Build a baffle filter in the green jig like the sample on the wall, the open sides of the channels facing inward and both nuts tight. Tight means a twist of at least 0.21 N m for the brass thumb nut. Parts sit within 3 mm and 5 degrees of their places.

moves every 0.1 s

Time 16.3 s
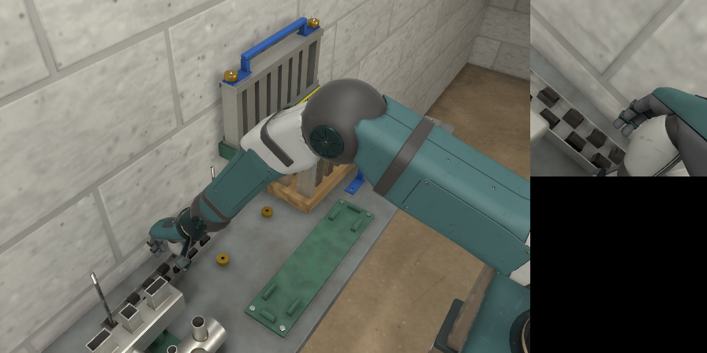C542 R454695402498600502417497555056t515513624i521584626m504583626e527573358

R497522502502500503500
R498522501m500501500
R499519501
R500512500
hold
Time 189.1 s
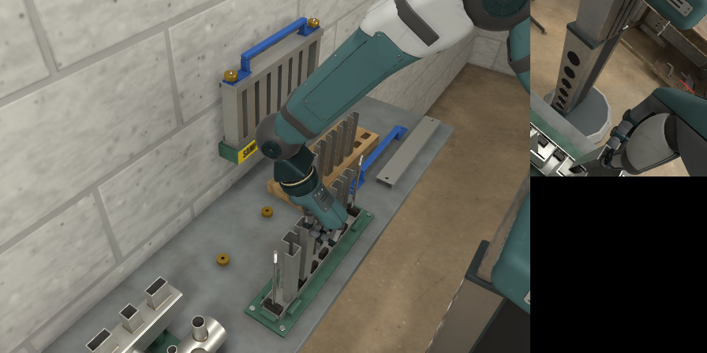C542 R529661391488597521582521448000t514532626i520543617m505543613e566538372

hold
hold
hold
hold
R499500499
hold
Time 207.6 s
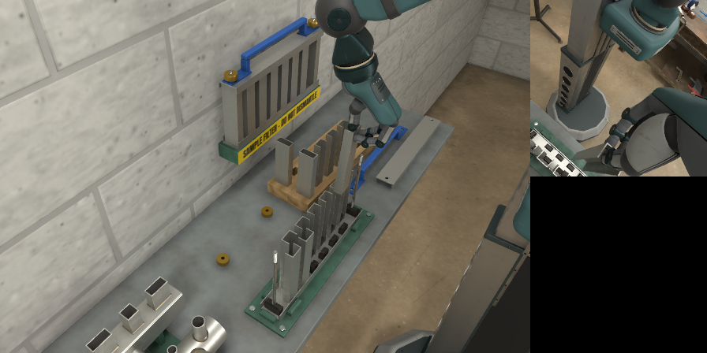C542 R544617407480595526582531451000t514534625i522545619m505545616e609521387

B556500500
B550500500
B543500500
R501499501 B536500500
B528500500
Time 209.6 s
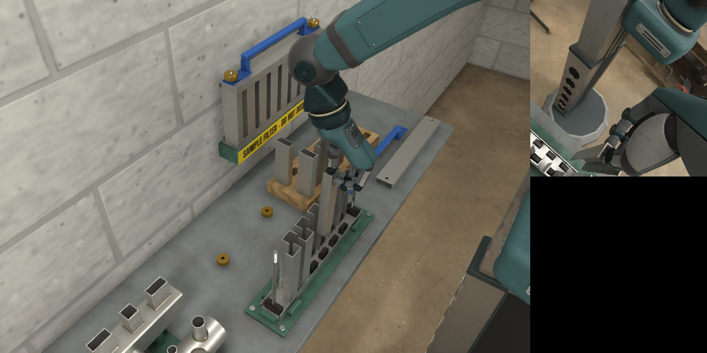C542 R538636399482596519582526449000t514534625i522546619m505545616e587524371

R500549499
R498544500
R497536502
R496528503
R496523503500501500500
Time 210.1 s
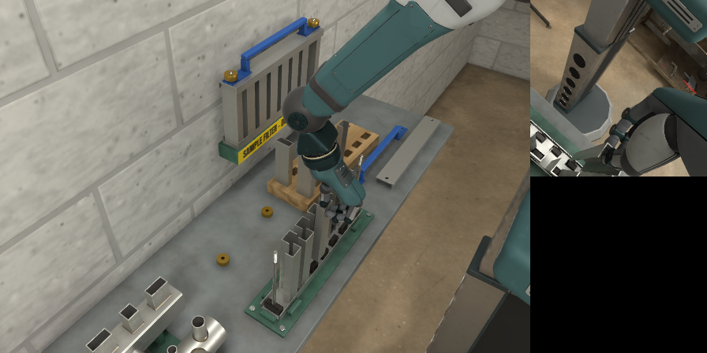C542 R536656400482597519582525448000t514534625i522545619m505545616e575533376

R496520503
R497512502
hold
hold
hold
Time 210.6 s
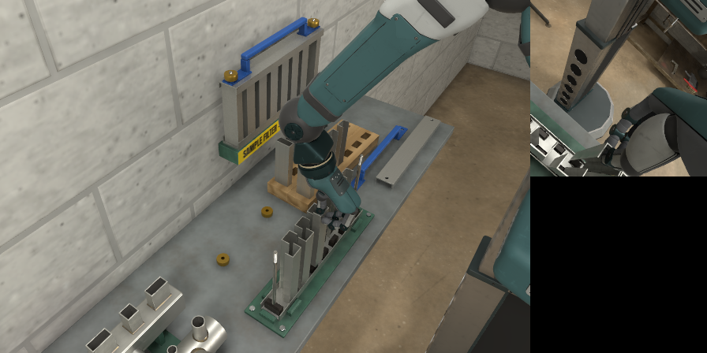C542 R535661401482596519581526448000t514534625i522545619m505545616e572536378

hold
R499501501
R498502502
R498503501
R499503500
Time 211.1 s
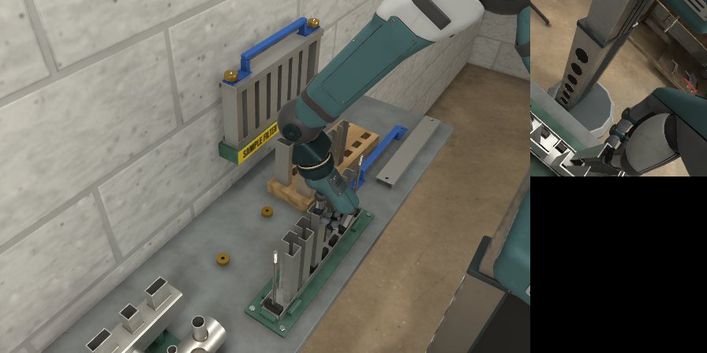C542 R534662401482597519581525448000t514534625i522545619m505545616e571537379

R500504500
R500505500
R500505500
R500505500
R500505500
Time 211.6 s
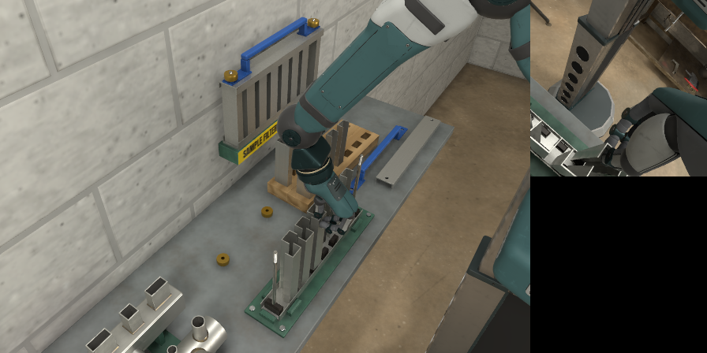C542 R534664401482597519581525448000t514534625i522545619m505545616e570538379

R500505500
R500505500
R500505500
R500505500
R500504500
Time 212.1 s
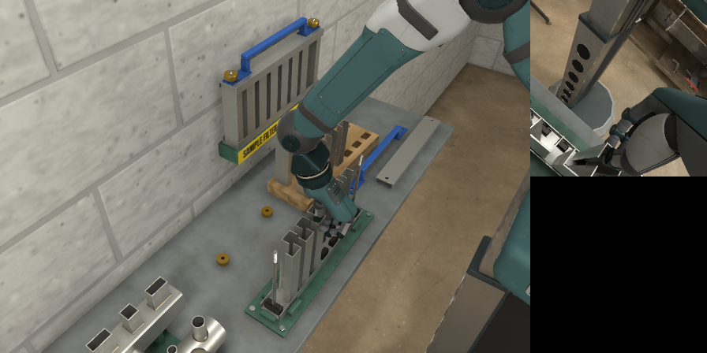C542 R534667401482597519581525448000t514534625i522546619m505545616e568540380

R500504500
R500504499
R500503499
hold
hold
Rt502492500i501503502m500504504
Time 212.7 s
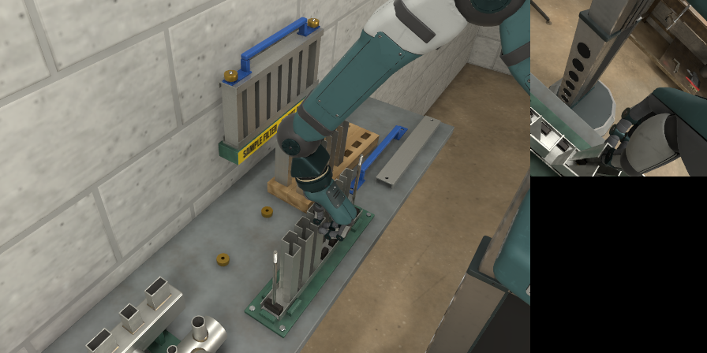C542 R534669401482596519581526448000t514534625i522545619m505545616e567541380

Rt504493499m500506504
Rt505493500m500507505
Rt501490500i500502502m500503503
Rt497492500m500499500
Rt496495500
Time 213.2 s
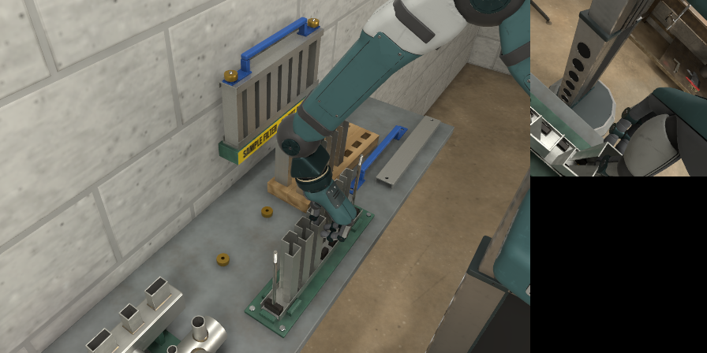C542 R534669401482596519581526448013t517522625i522550622m505551621e567541380

Rt497499500m500498499
Rt499501500i499500500m500499500
Rm500500501
Rt500501500
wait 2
R500491500
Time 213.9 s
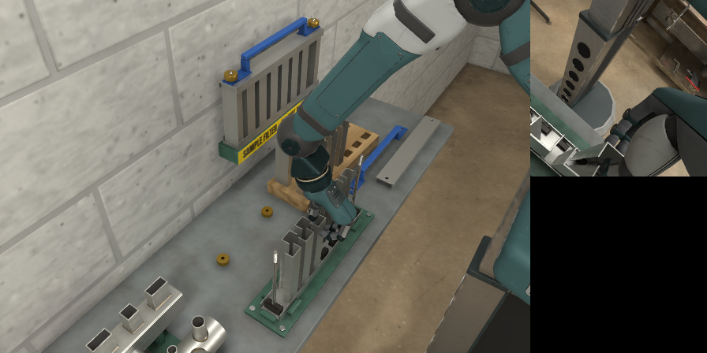C542 R534669401482596519581526448013t515522625i521550622m505550621e567541380

R500480500
R500472500500501500500
R498472500501503500500t500501500
R492480499505510500500
R486489498509518501500
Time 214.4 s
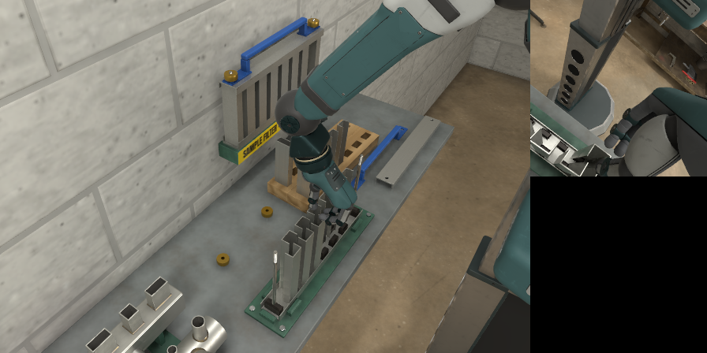C542 R532657401484595526576529441012t515523625i521550622m505550621e573535377

R479496497513527502500m500500501
R474499497516535504500
R471500497516540505500i499500501
R470501497515543506500
R470500497513543507500
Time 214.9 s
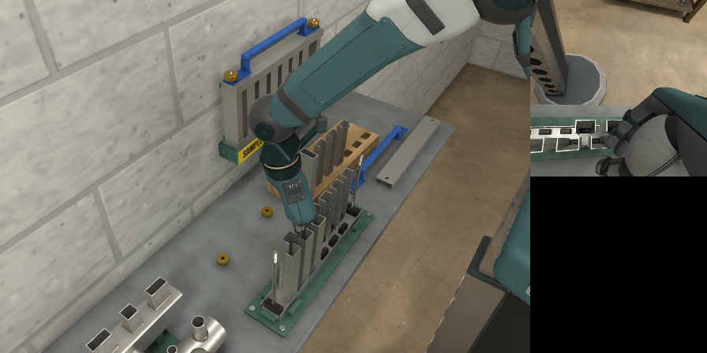C542 R519656400506584554523552418012t515523625i521550623m505550622e568537374

R470500498511544508500
R470500498509544508500
R470500498507544509500
R471499498506544510500
R472499498504545510500
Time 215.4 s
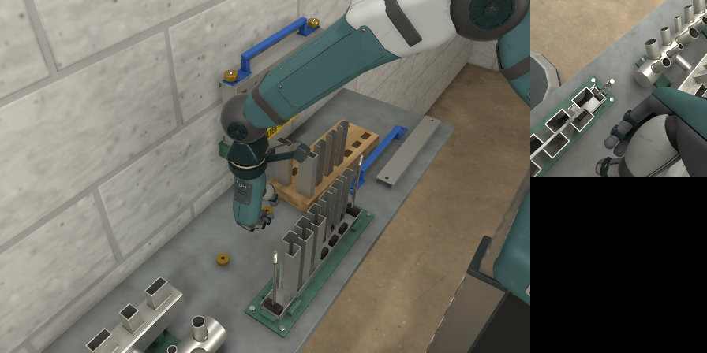C542 R504655398536580548452560436012t515523625i520550623m505550622e564542373

R472499497502545510500
R472498497501545511500
R473498497499544511500
R474498496498544512500
R475498495496544512500
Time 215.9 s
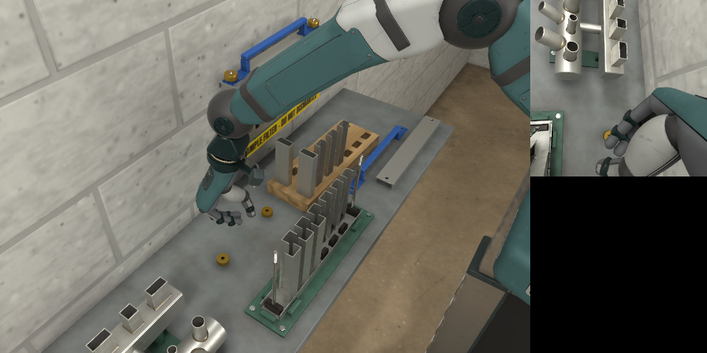C542 R492655396547587516414549487012t515523625i520550623m505550622e561544373

R475498495495543513500
R476498495494541513500
R479499495493538512500
R484502495493531510500
R488506495494522508500
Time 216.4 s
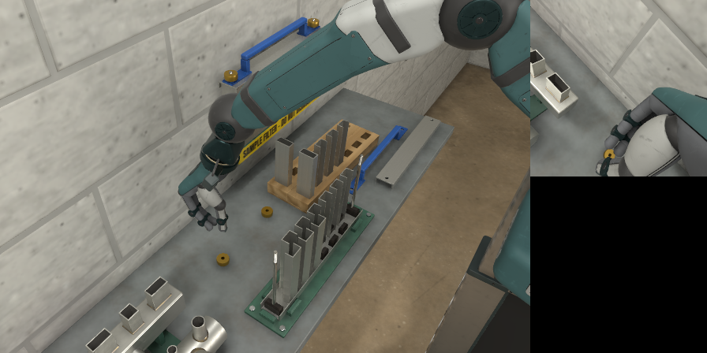C542 R479655391523594476418532547012t515523625i520550623m505550622e561544373

R494513497497512504500
R498518499
R500514500
R500505500500500501500
hold
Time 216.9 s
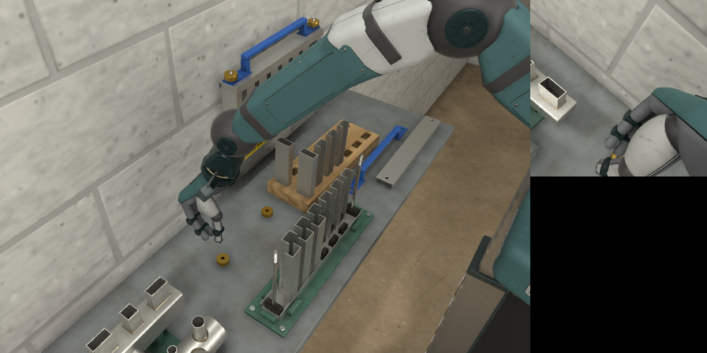C542 R478660391519594473420531552012t515523625i520550623m505550622e559547373

hold
hold
B496500500
R500500500 B488500500
B479500500
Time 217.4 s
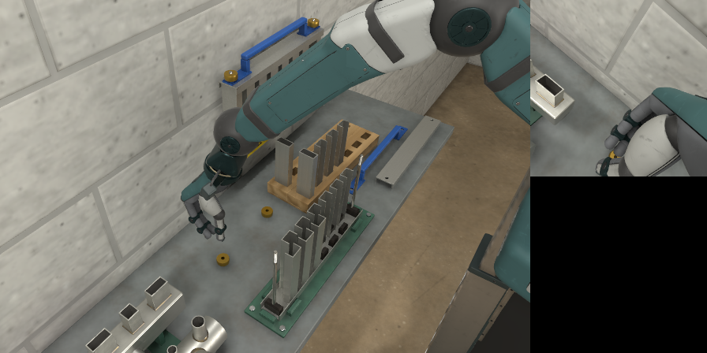C542 R479661393519594473420531552012t515523625i520550623m505550622e560547375

B470500500
B462500500
B455500501
B448500501
B442500501
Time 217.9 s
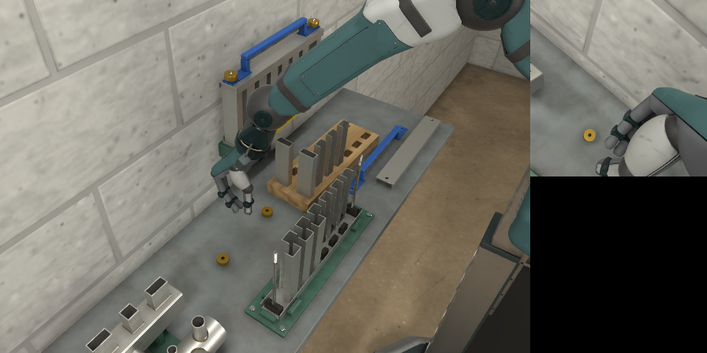C542 R493660411519594473420531552012t515523625i520550623m505550622e572547391

B437500500
B433500500
B429500500
B427500501
B427500501
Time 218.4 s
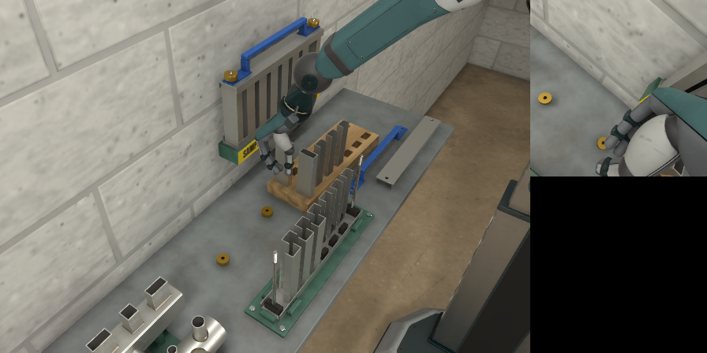C542 R514660440519594473420531552012t515523625i520550623m505550622e593547420

B427500501
B428500501
B430500501
B434500500
B439500500
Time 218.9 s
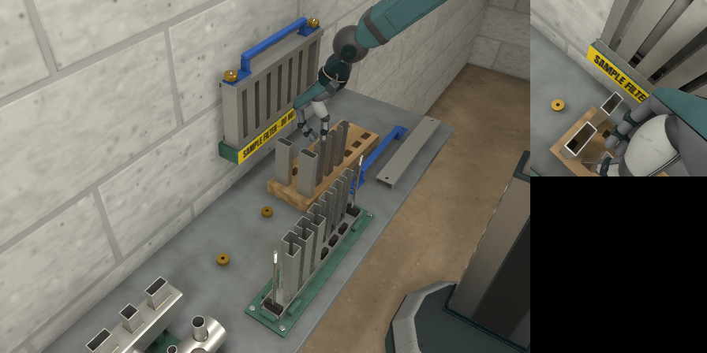C542 R535660470519594473420531552012t515523625i520550623m505550622e615547450

B445500500
B451500500
B457500500
B465500501
B473500501
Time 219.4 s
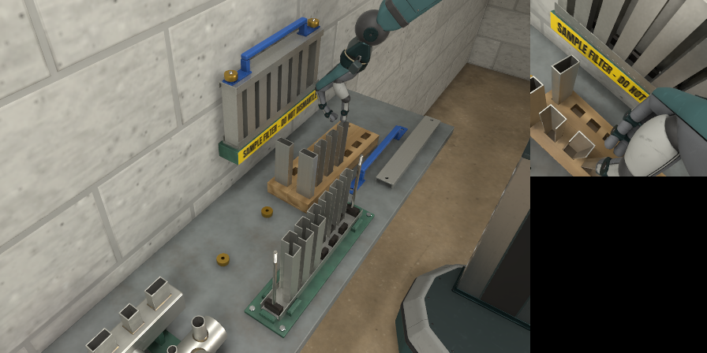C542 R549660488519594473420531552012t515523625i520550623m505550622e629547469

B482500500
B492500500
hold
hold
hold
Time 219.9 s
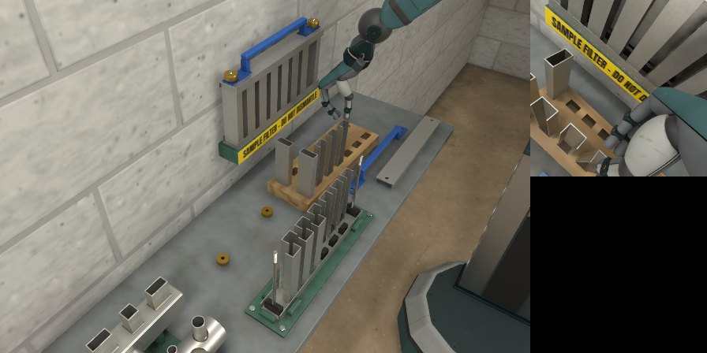C542 R550661490519594473420531551012t515523625i520550623m505550622e632547473

hold
hold
hold
R500506500
R501512501
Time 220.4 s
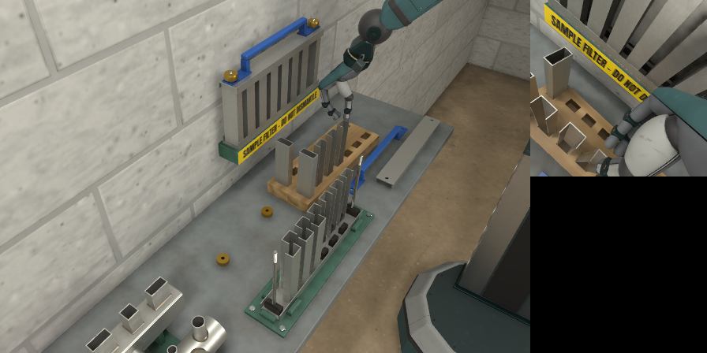C542 R550661490519594473420531552012t515523625i520550623m505550622e632547473

R501517502
R500517501
R500516501
R500514501
R500509501
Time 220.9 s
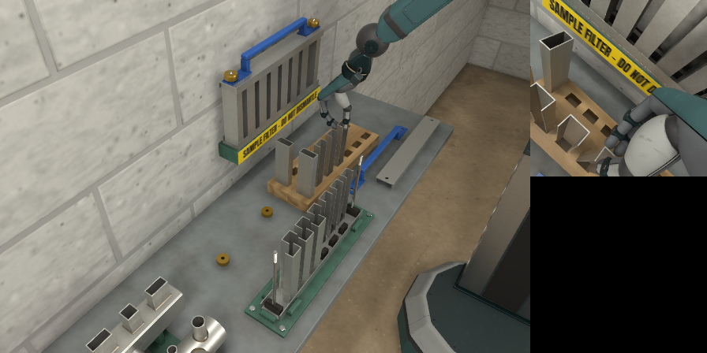C542 R551670491519594473420531552012t515523625i520550623m505550622e628552474

hold
hold
hold
Rt498505501i500497498m500493495
Rt498506501
Rt499507500i500497498
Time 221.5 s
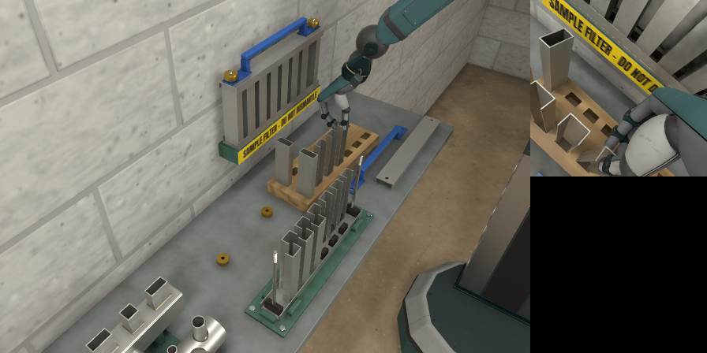C542 R551670491519594473420531552005t514526625i520547622m505545618e628553475

Rt501510499i500497498m500497497
Rt502511499m500498497
Rt501510499i500498498
Rt501511498i500498498m501497497
Rt502515496i500497498
Rt502517495
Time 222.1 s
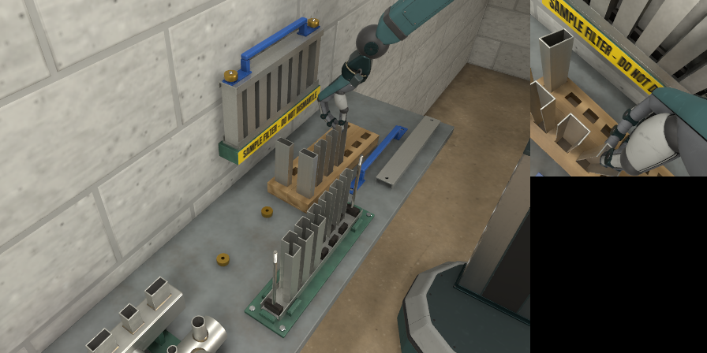C542 R551670491519595473420531552000t515534625i521546620m504545616e628552475

Rt502518494
Rt502519494
hold
R500499500
R500492500
R501483500
R502475499501497499500
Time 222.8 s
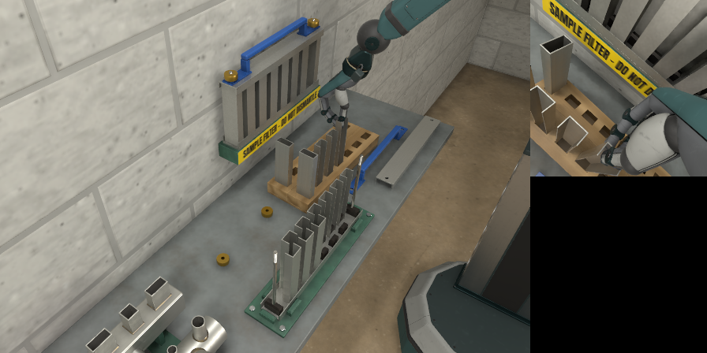C542 R551666491519595474420531551000t515535625i521547620m504546617e629550474

R504471499502492497500
R509474496504481493500
R513479494506471491500t501510497
R516481493507464489500t501515495
R518481492507461489500t501517494
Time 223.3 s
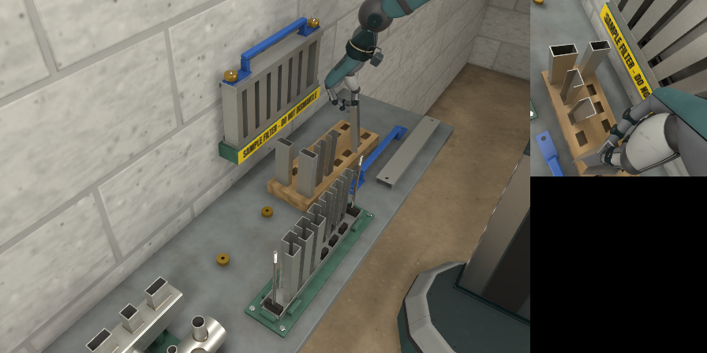C542 R558654489539592497409539515000t515535625i521548621m504545617e634544472

R519481492506459489500t500518494
R520481492505458489500t499519493
R520481492504458489500
R521482492503459489500
R522481492502459490500
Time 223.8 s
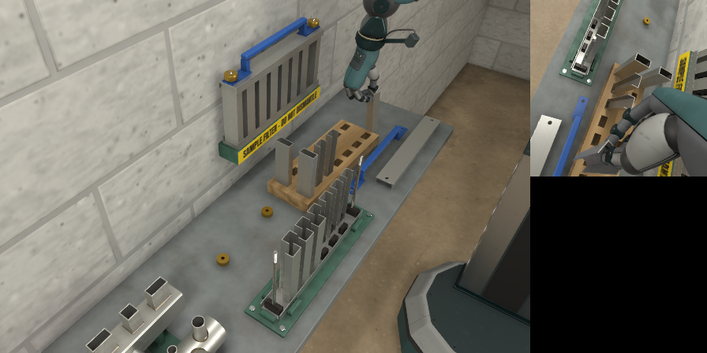C542 R568644487542583536430555455000t515536625i521548621m504545617e638539468

R523481493500458490500
R523481493499458490500
R523481494498458490500
R524481494497458491500
R524480494496458491500
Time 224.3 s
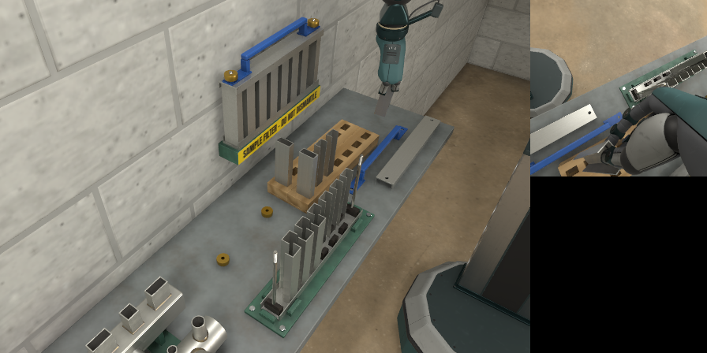C542 R579634484517580558489560421000t515536625i521548621m504545617e645532464

R525479495494458491500
R525479496493459491500
R525479496492459491500
R524479496490460492500
R523479496489461492500
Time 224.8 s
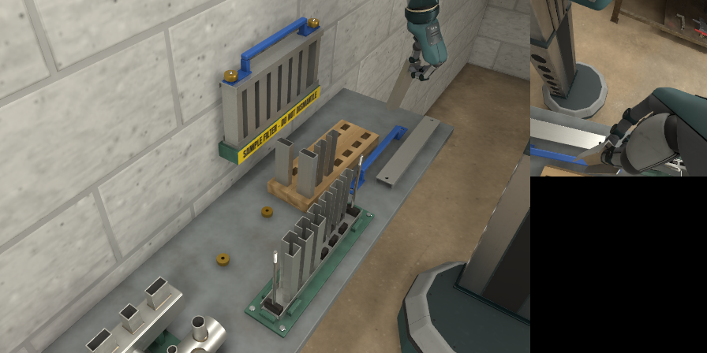C542 R591623482487587547555546431000t515536625i521548621m504545617e656525462

R522481497488464492500
R518484498489471494500
R514488498491478495500
R507493498495488497500
R502497498
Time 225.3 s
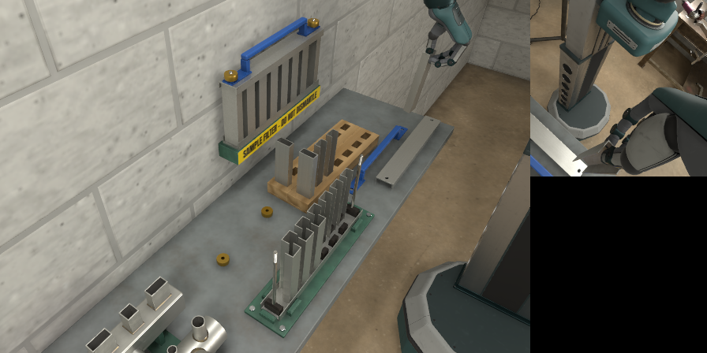C542 R598617481479594527583532453000t515536625i521548621m504545617e662522461

hold
hold
hold
B505500500
B515500500
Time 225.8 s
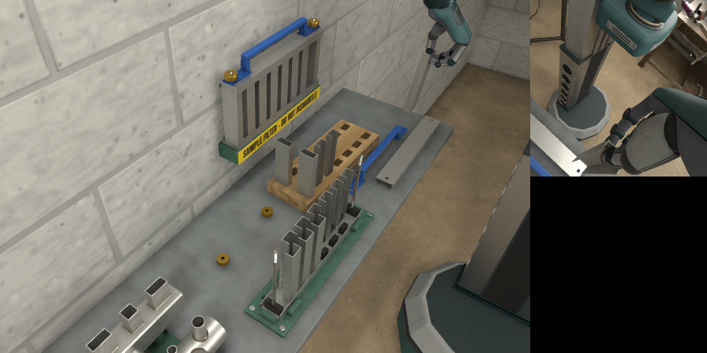C542 R597617480479594527583531453000t515536625i521548621m504545617e662522461

R499500499 B527500500
B538500500
B547500500
B555500500
B561500499
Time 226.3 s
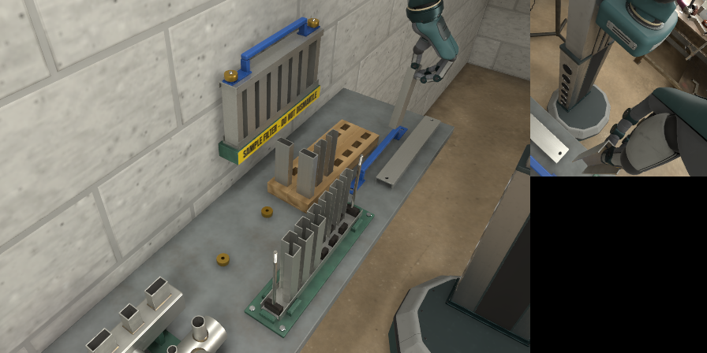C542 R584617461479594527583531453000t515536625i521548621m504545617e650522444

B566500499
B569500500
B571500500
B569500500
B566500499
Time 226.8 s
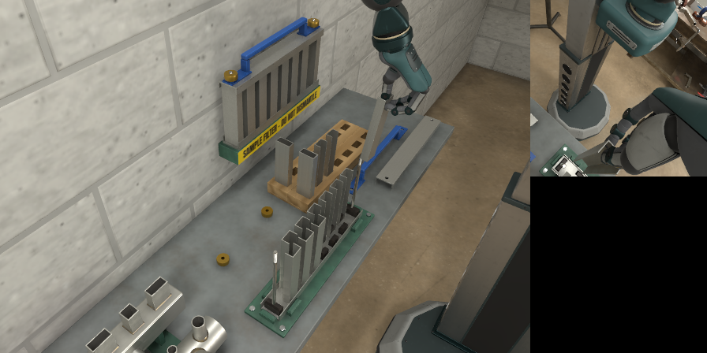C542 R562617432480594527583531453000t515536625i521548621m504545617e629522415

B560500500
B555500500
B547500500
B537500499
B526500500
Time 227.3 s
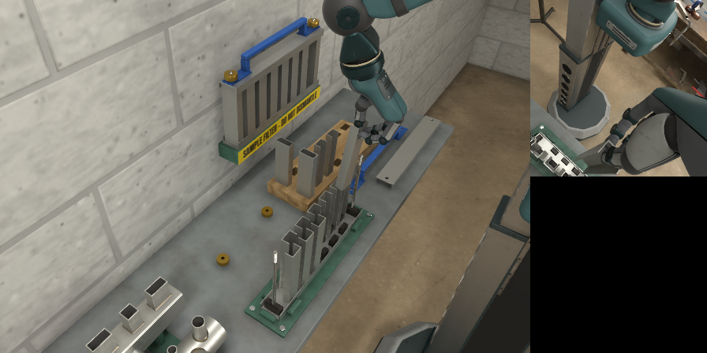C542 R548617411480594527582531453000t515536625i521548621m504545617e613522394

B514500500
hold
hold
hold
hold
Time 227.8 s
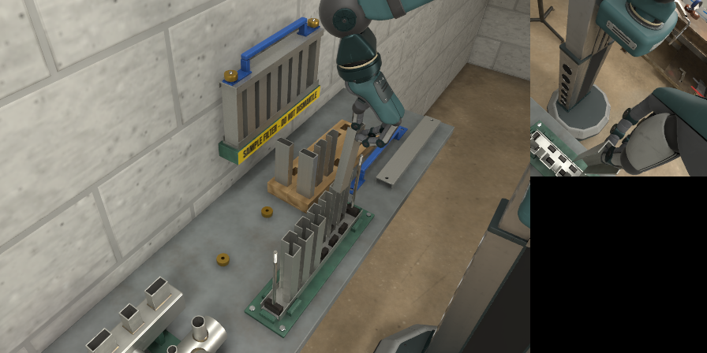C542 R547617410480594527582531453000t515536625i521548621m504545617e611522391

hold
R499509500500499500500
R498520500499498499500
R497533499498496498500
R496541498498495497500
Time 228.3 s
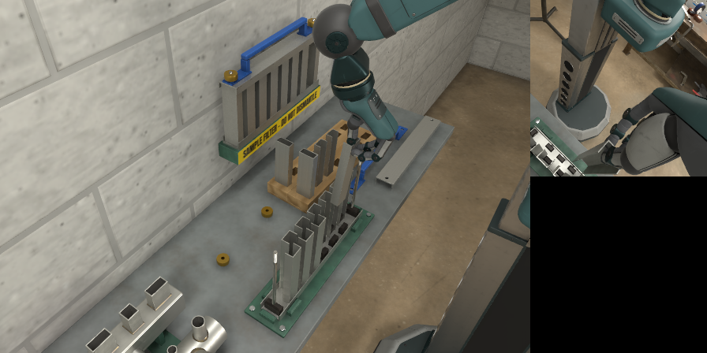C542 R546627410481595525585529456000t515536625i521548621m504545617e607524392

R496547498498495497500
R495549498498495498500
R495547499498495498500
R495541500498496499500
R495534502
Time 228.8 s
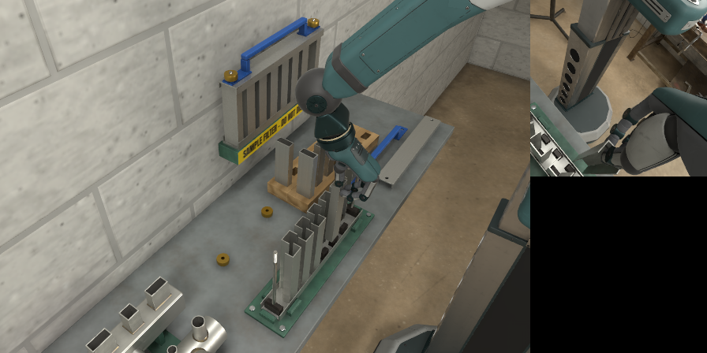C542 R544649409483597520589524461000t515536625i521548621m504545617e591534394

R495527504500500500500
R496522504500501500500
R497519503
R498511502
hold
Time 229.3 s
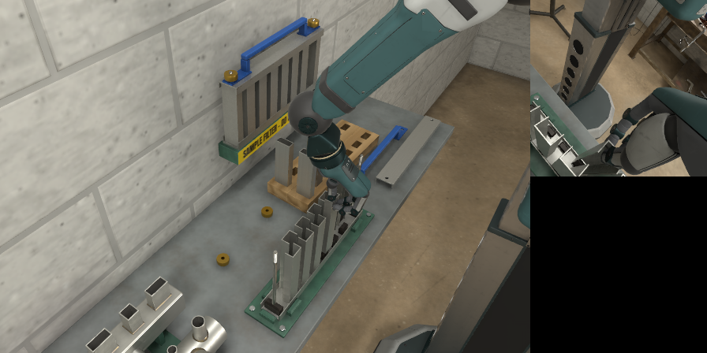C542 R541661411483597519589523461000t515536625i521548621m504545617e585541396

R500500500
hold
hold
R499499500
R498500501
R499502501
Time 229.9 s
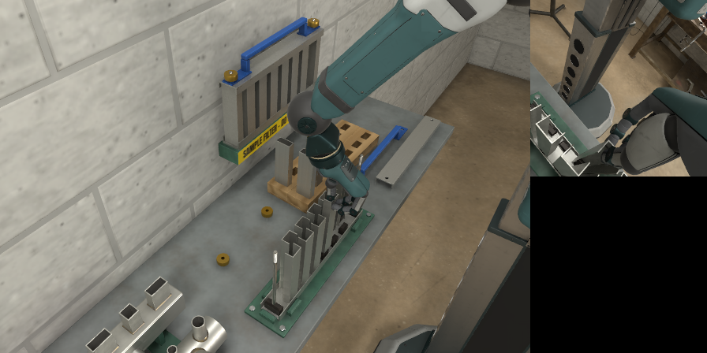C542 R541661411483597519589524461000t515536625i521548621m504545617e584541396

R500504500
R500504500
R500505500
R500505500
R500505500
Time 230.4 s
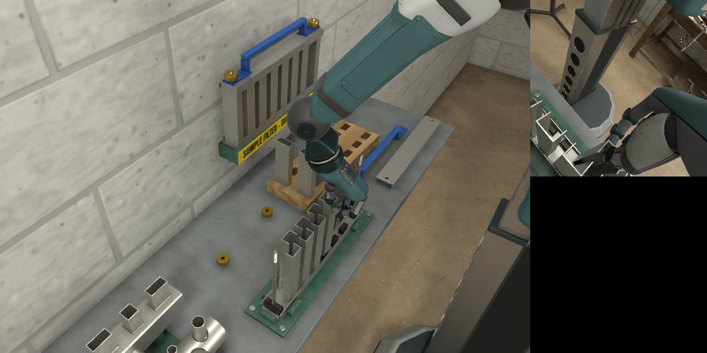C542 R541664411483597519589523461000t515536625i521548621m504545617e583543397

R500504500
R500505500
R500505500
R500505500
R500504500
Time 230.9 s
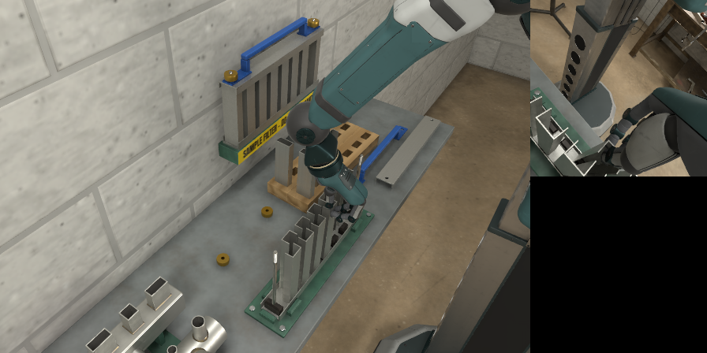C542 R541666411483597519589523461000t515536625i521548621m504545617e582544397

R500504500
R500505500
R500505500
hold
hold
